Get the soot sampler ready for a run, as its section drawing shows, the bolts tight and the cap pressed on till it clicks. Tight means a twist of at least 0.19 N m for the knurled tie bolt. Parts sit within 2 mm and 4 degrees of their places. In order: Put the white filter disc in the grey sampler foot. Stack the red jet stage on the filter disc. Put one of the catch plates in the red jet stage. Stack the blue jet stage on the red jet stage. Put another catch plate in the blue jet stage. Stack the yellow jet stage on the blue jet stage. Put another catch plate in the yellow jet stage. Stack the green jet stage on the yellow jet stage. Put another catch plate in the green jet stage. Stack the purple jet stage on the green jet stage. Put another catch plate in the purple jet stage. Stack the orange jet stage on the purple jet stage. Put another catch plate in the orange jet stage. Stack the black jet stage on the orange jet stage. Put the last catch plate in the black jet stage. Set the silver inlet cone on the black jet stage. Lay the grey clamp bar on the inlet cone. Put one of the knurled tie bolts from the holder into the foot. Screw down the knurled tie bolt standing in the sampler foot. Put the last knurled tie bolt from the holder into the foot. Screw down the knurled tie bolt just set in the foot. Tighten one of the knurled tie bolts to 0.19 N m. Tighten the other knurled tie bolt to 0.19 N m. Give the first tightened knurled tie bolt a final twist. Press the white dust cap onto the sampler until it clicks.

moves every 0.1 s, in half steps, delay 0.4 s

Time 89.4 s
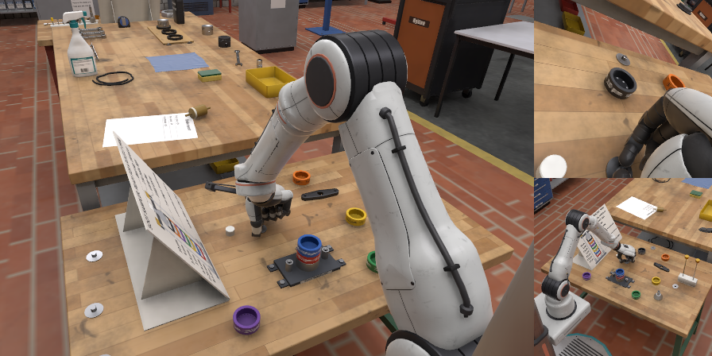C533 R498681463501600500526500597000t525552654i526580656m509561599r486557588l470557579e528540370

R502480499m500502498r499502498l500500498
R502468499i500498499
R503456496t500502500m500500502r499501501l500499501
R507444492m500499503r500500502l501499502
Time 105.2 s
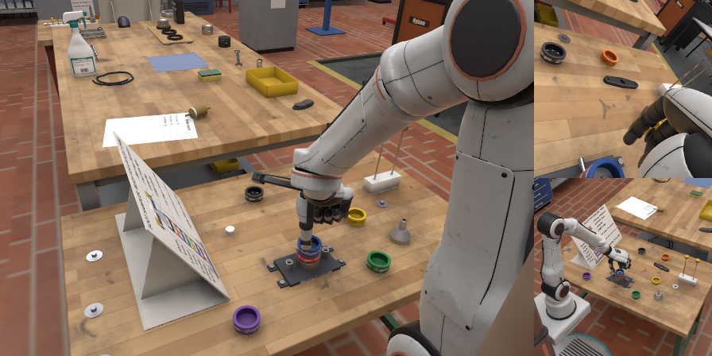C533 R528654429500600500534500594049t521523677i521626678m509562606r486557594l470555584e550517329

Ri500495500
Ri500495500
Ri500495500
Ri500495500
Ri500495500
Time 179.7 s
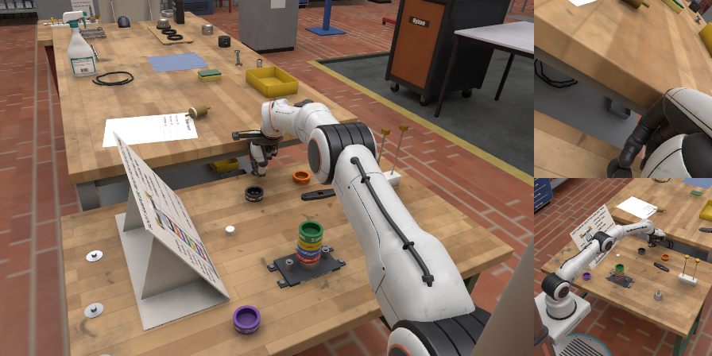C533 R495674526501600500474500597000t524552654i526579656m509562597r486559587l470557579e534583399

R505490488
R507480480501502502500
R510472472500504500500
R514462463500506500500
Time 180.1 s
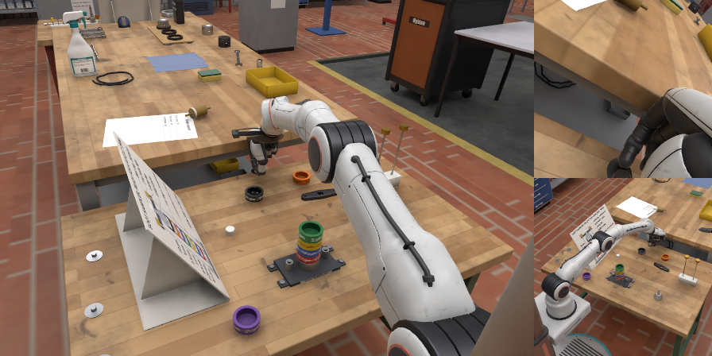C533 R495673526501600500474500597000t524552654i526579656m509562597r486559587l470557579e534582399

R515458453500506500500
R520452441499508498500
R522452433497512499500
R526456426497516499500
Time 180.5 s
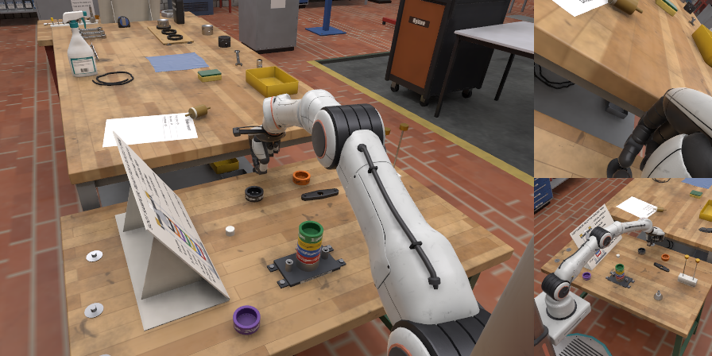C533 R496668521500600500476500597000t524552654i526579656m509562597r486559587l470557579e535574397

R526464424497518499500
R525468422497520499500
R527470421496520497500
R528474423496522497500
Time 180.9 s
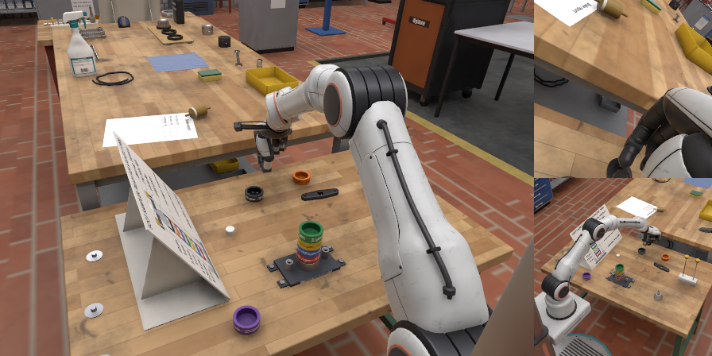C533 R500659508500600501484499599000t524552654i526579656m509562597r486559587l470557579e537555387

R530474422496522497500
R529474420496522497500
R528474423496522497500
R530476422496522497500
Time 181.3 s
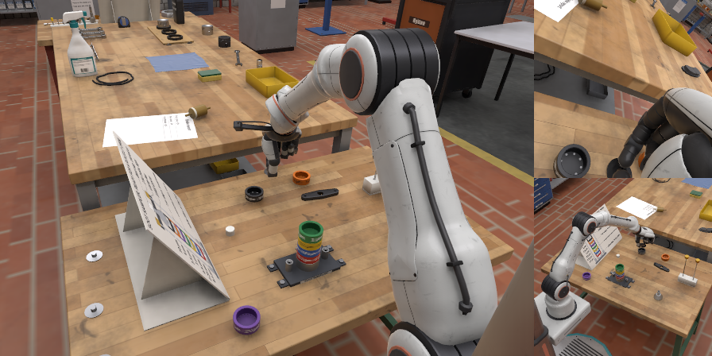C533 R506652492499600501498499600000t524552654i526579656m509562597r486559587l470557579e539540374

R530478422497520499500
R532482421497518499500
R532488421496516497500
R531492419496512497500
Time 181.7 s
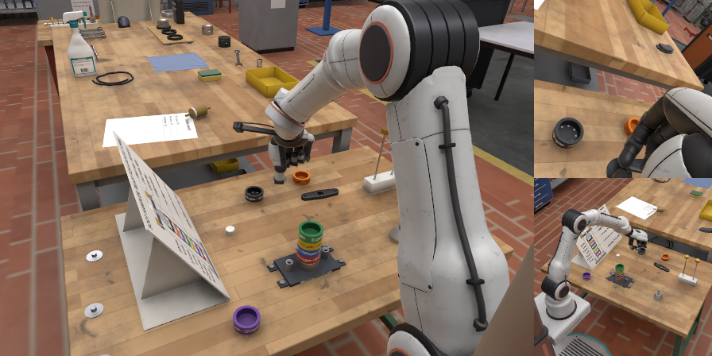C533 R512647475500600501515499599000t524552654i526579656m509562597r486559587l470557579e541529361

R532496416496508497500
R532498418497506499500
R531502419497506499500
R529504425497506499500
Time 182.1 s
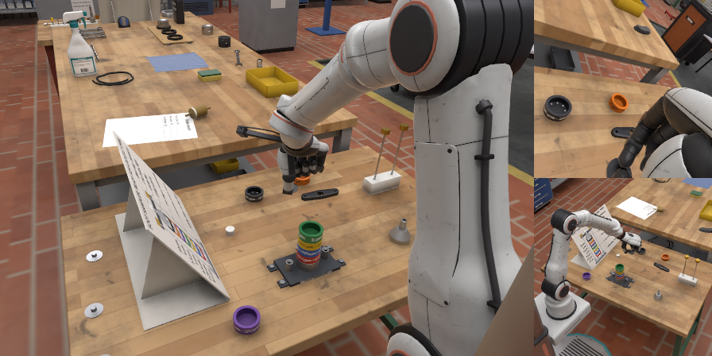C533 R518643458500600501528499596000t524552654i526579656m509562597r486559587l470557579e544522347

R524508436
R520514450497502499500
R515516462
R510514476
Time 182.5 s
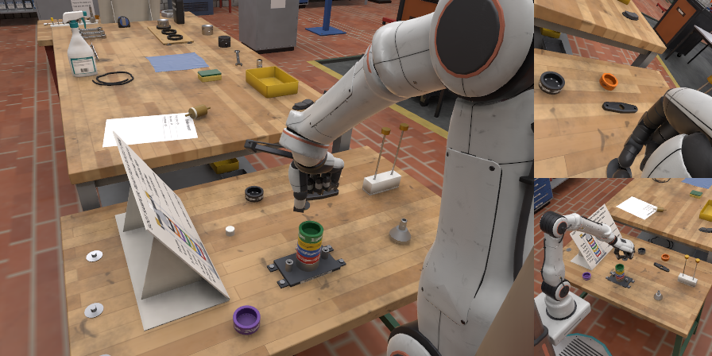C533 R524643441500600501532499595000t524552654i526579656m509562597r486559587l470557579e549518333

R506508485
R503504494
hold
hold
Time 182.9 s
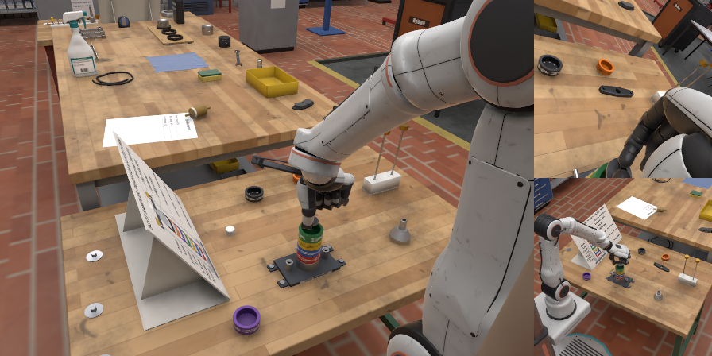C533 R528646431500600500533500594000t524552654i526579656m509562597r486559587l470557579e552516325

hold
hold
hold
hold
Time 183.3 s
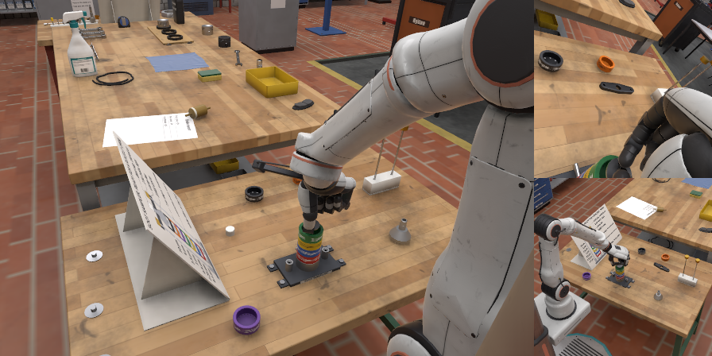C533 R528647430500600500533500594000t524552654i526579656m509562597r486559587l470557579e552516324

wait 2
R502504499
R502508499
R501510497
R501510497
R502510499
R502510499
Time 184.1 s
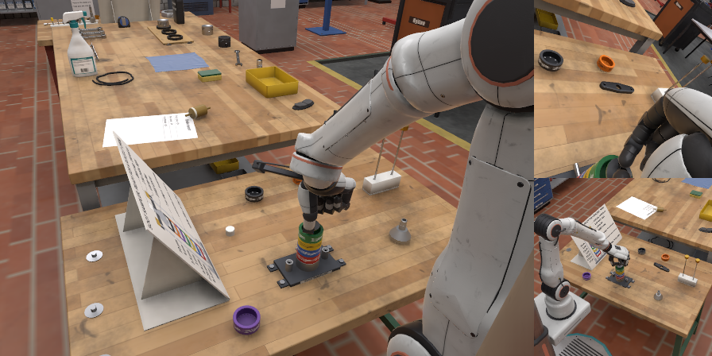C533 R528648430500600500533500594000t524552654i526579656m509562597r486559587l470557579e552516325

R502508499
hold
R500502500
R500502500
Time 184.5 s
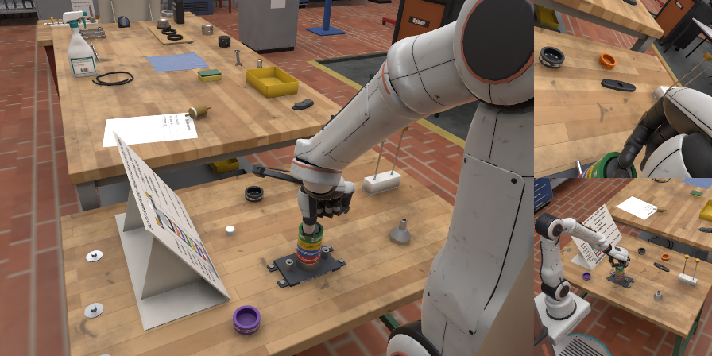C533 R528650430500600500533500594000t524552654i526579656m509562597r486559587l470557579e551516326

hold
hold
hold
Rt500501500i500499500
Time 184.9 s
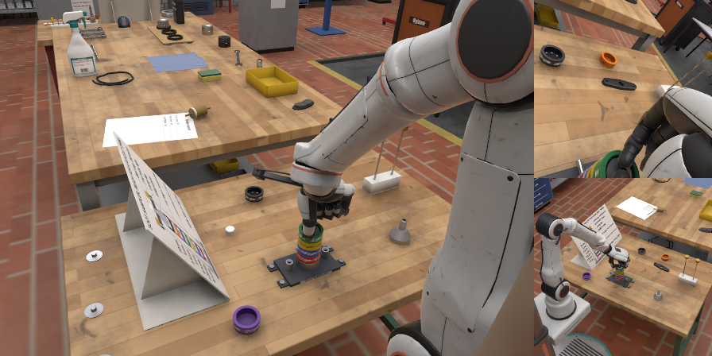C533 R528652430500600500533500594000t524552654i526579656m509562597r486559587l470557579e551517328

R502500499t500499500i500501500
Rt500498500i500502500
Rt500497500i500503500
Rt500499500i499504500m500500503r500500503l500500502
hold
Ri499503500m500500503l500500502
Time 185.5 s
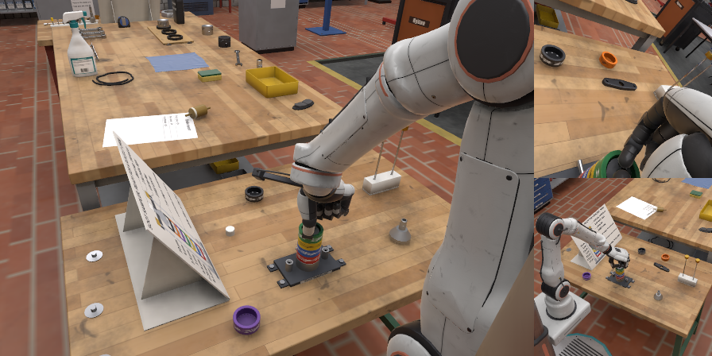C533 R528652430500600500533500594000t524552655i526579657m509562597r486559587l470557579e551517328

Rm500500502r500499502l500499501
Rr500499501l501499501
Rt500499500i499502501
hold
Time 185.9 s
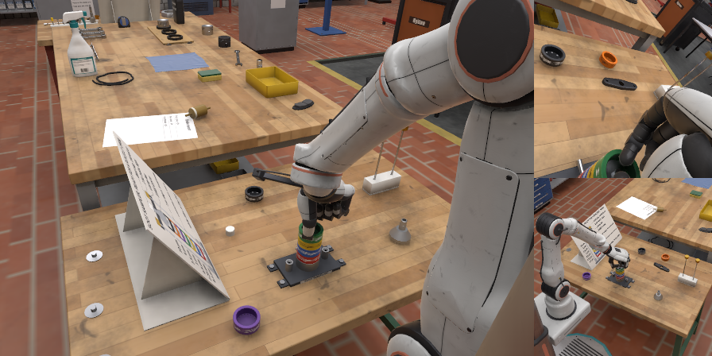C533 R528652430500600500533500594000t524550654i526582656m509562600r486558589l469557580e551517328

Ri499503501
hold
R502496499i499503501
R502490499
R502482499
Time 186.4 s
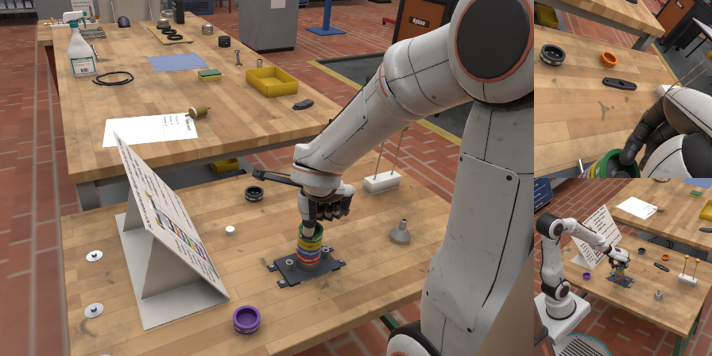C533 R528652429500600500533500594001t524550654i526583656m509562601r486558590l470556582e551517328

R502468499i500499500m500500502r500500501l500500501
R502460499i500498500m499500503r500500502l500500502
R500464500r500500503
R500476500m500500502l500500502
R500488500
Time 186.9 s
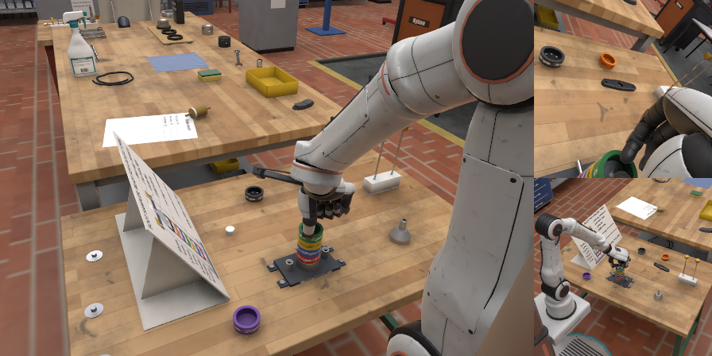C533 R528650429500600500533500594002t524550654i525586657m509562601r486558590l470556582e551516326

hold
hold
hold
Rt500496506i499504505
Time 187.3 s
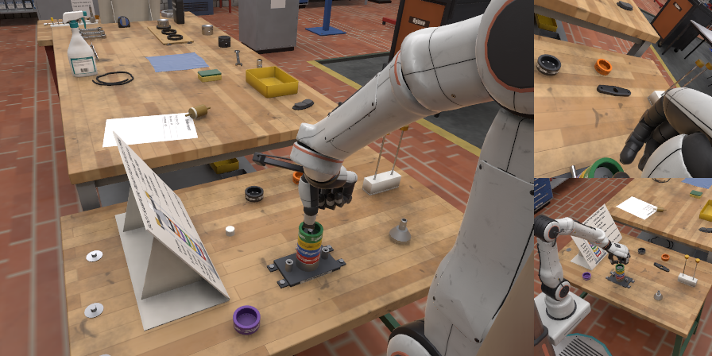C533 R528643429500600500533500594002t524549654i525584657m509561604r486558593l470556584e553516321

Rt500478518i496526519
Rt499456523i494550521
Rt499450516i496551512
Rt500461504i501532501
Rt498478498i502516497
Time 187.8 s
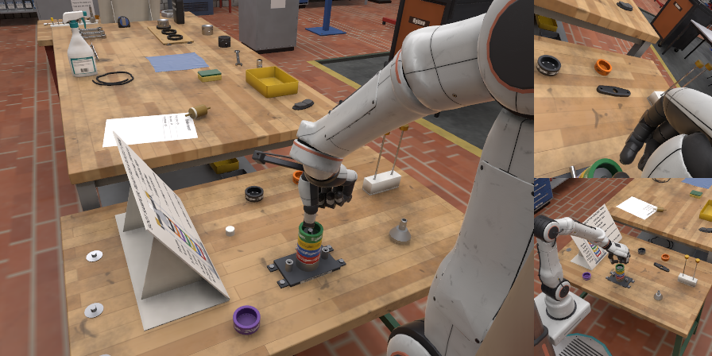C533 R528643429500600500533500594003t524549655i525585658m509561605r486558593l469556584e554516321

Rt498488497i502508498
hold
R501498497t500505501i500498501
R496496493t500512501i500493501
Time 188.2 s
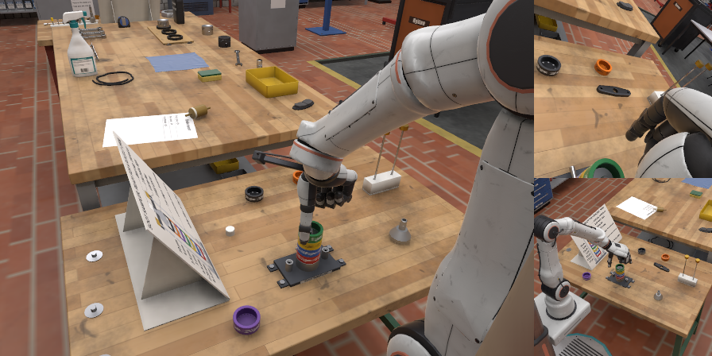C533 R528643429500600500533500594084t523496678i520641678m509561605r486558593l469556584e554516321

R490496485t500512501i500488501
R480496472t500511500i500489501
R472494461t500511500i500488500
R466492450t500511500i500488500
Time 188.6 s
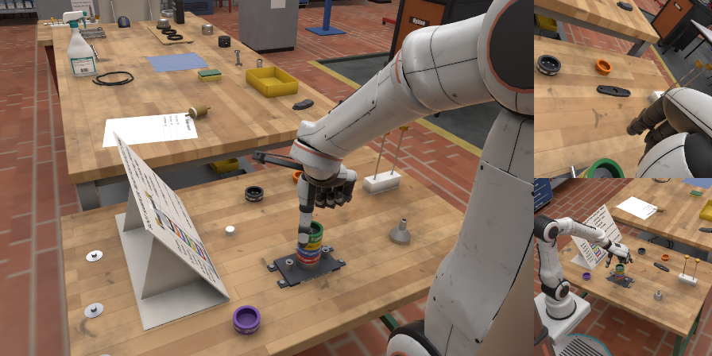C533 R528643429500600500533500594096t521486676i522647677m509561605r486558593l469556584e554516321

R461492446t500511500i500489500
R457494444t500511500i500489500
R457498446t500510500i500489500
R458506445t500499500i500498500
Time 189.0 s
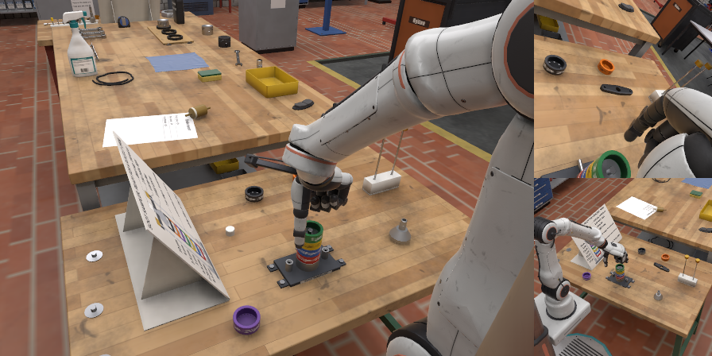C533 R524642424500600500533500594073t522502677i522632678m509561605r486558593l469556584e555516317

R458514448t500505500i500494500m500500498r500500498l501500498
R460524452t500502500i500498500m499500501r500499500l501500500
R462532452
R463536454t500501500i500497500m500500501
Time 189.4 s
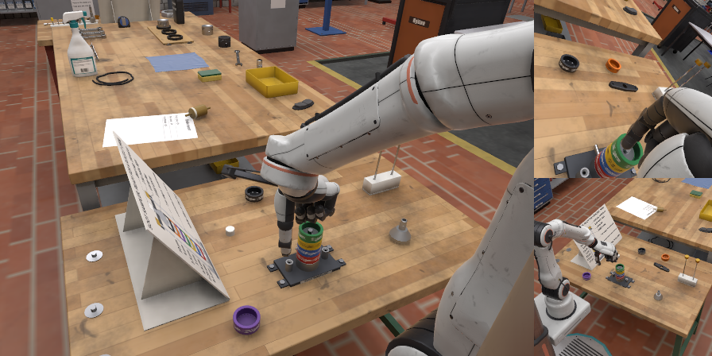C533 R515640412501600501534499594052t522516677i522617678m509561605r486558593l469556584e559516312

R462540457t500507499i500492499m500500497r500501498l500500498
R464542456t500501500i499500500m500501500r500500501l500500501
R464542456
R465544458i500505500m500500502
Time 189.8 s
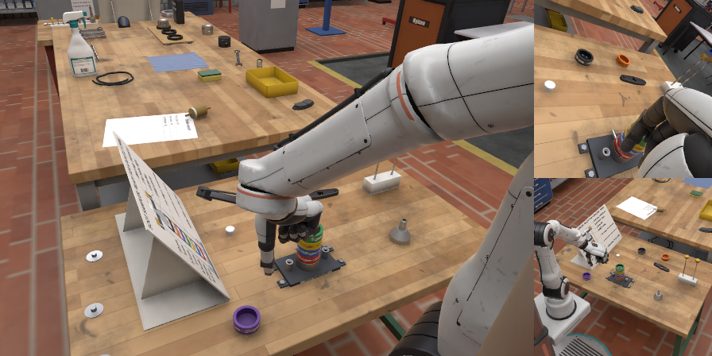C533 R506645402501600501534499594047t522519677i522613678m509561605r486557593l470556584e558516313

R468548463
R477548474
R487546484
R495536491
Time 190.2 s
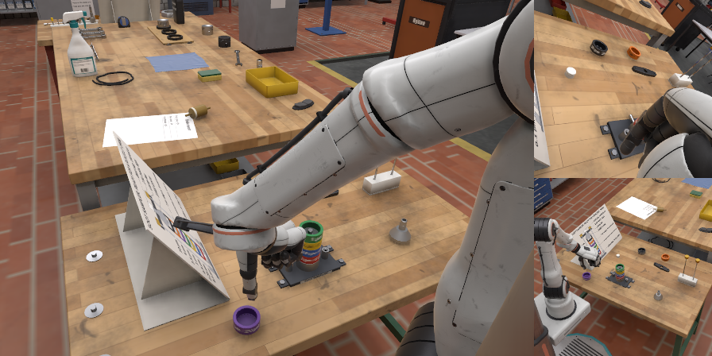C533 R498653392501600501534499594044t522521677i521611678m509562605r486557594l470556584e552516318

R501522497
R502510499
hold
hold
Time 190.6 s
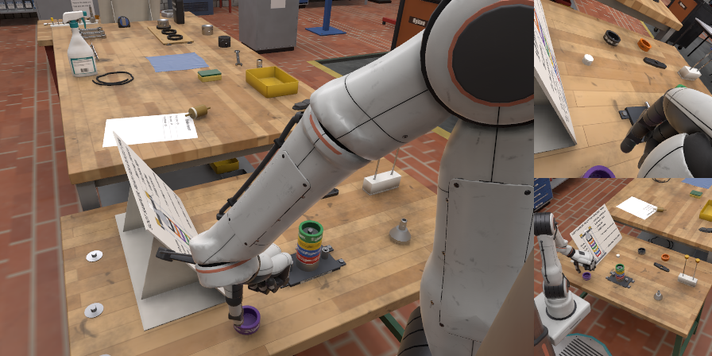C533 R492664386501600500534499594046t522520677i522613678m509562606r486557594l470556585e541517324

hold
R500506500
R500514500
R500520500
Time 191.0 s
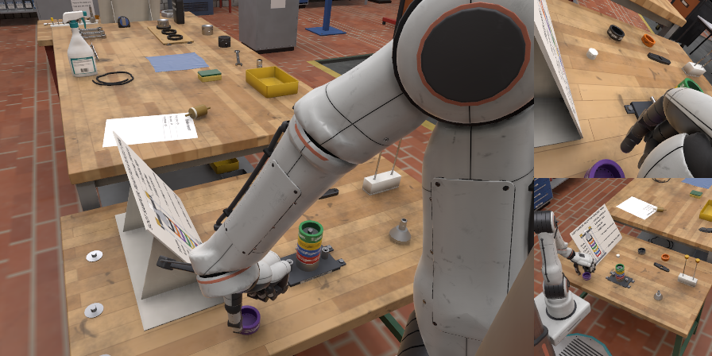C533 R492667385500600500533500594046t522520677i522613678m509562606r486557594l470556585e538518325

R501522502
R500524500
R500522500
R502516499
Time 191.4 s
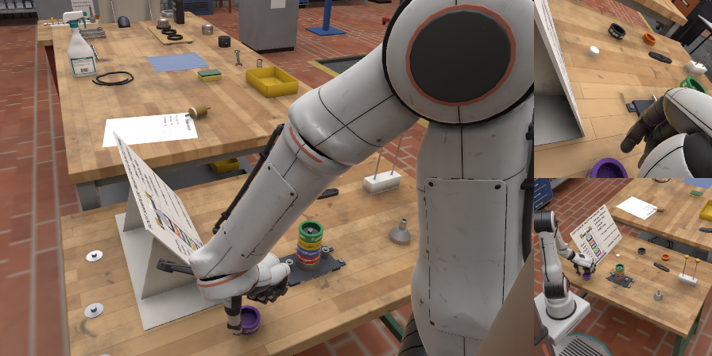C533 R492669386500600500533500594046t522520677i522613678m509562606r486557594l470556585e537518326

R503510501
hold
hold
R502498499
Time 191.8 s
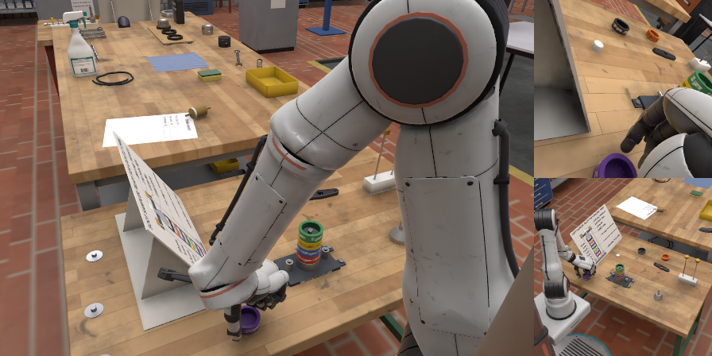C533 R492674386500600500533500594046t522520677i522613678m509562606r486557594l470556585e532520329

hold
Rt500505499i500497500
Rt500507499i500495500
Rt500507500
Ri500496500
Rt500503500i500496500
Rt500504500i500496500
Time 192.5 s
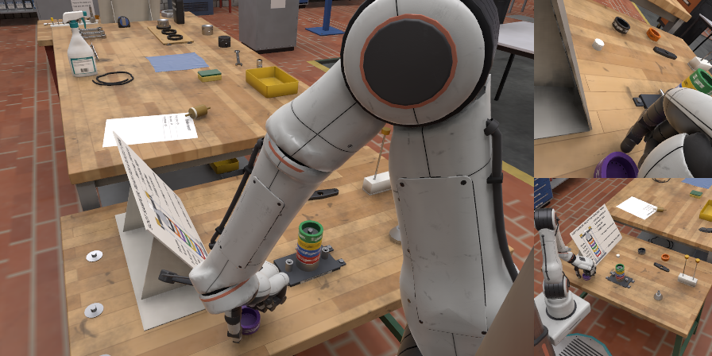C533 R492675386500600500533500594045t522521677i522612678m509562606r486557594l470556585e530521330

Rt500504500i500496500
Rt500499500i500496500
Rt500502500i500499500
Rt500507499i500494499m500500498r499501497l500500498
Rt501513498i501490498m500499495r500500496l501500496
